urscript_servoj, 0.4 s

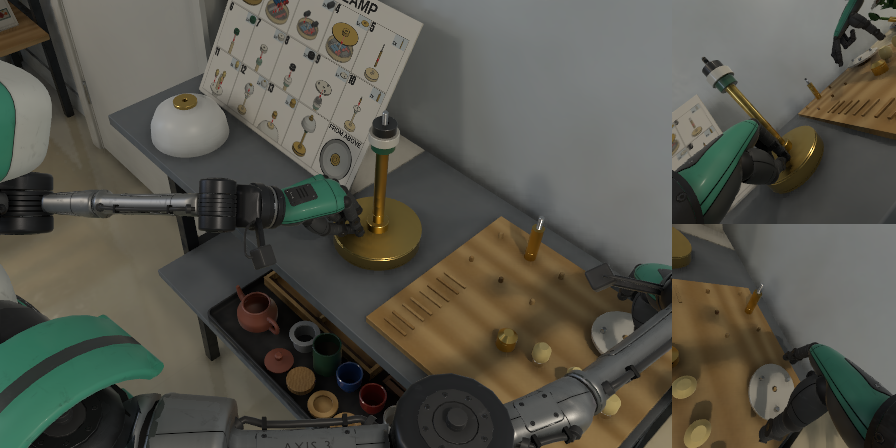R joints 96 53 -84 39 112 -62 -46, 653 -490 43, 0 0 -100, 90 43 0, 96, tips 15 -12 123, 24 104 125, 7 107 125, -10 40 66, -21 39 59. L joints 54 20 -62 105 2 -56 50, 565 -94 21, 46 -24 -86, -76 40 -51, 0, tips 9 -54 119, 16 -58 127, 6 -44 70, -10 -42 61, -21 -40 56. Torso joints 201. Base. Camera -13 -540 770, 55 45 -71, 64 -77 1
servoj([1.6737, 0.9332, -1.4724, 0.6847, 1.9606, -1.0835, -0.8092]) # right
rq_move(0) # right
set_thumb([0.015, -0.012, 0.123]) # right
set_index([0.024, 0.104, 0.125]) # right
set_middle([0.007, 0.107, 0.125]) # right
set_ring([-0.010, 0.040, 0.066]) # right
set_little([-0.021, 0.039, 0.059]) # right
servoj([0.9483, 0.3487, -1.0879, 1.8376, 0.0395, -0.9714, 0.8688]) # left
rq_move(255) # left
set_thumb([0.009, -0.054, 0.119]) # left
set_index([0.016, -0.058, 0.127]) # left
set_middle([0.006, -0.044, 0.070]) # left
set_ring([-0.010, -0.042, 0.061]) # left
set_little([-0.021, -0.040, 0.056]) # left
set_torso([0.201])
set_base([0.000, 0.000, 0.0000])

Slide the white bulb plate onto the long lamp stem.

servoj([1.6517, 0.8992, -1.4610, 0.6251, 1.9713, -1.0803, -0.8438]) # right
set_index([0.024, 0.106, 0.125]) # right
set_middle([0.006, 0.106, 0.125]) # right
servoj([0.9421, 0.3419, -1.0999, 1.7970, 0.0515, -0.9608, 0.8658]) # left
rq_move(254) # left
set_thumb([0.016, -0.048, 0.122]) # left
set_index([0.018, -0.042, 0.122]) # left
set_middle([0.007, -0.044, 0.069]) # left
set_ring([-0.010, -0.041, 0.061]) # left
set_torso([0.200])
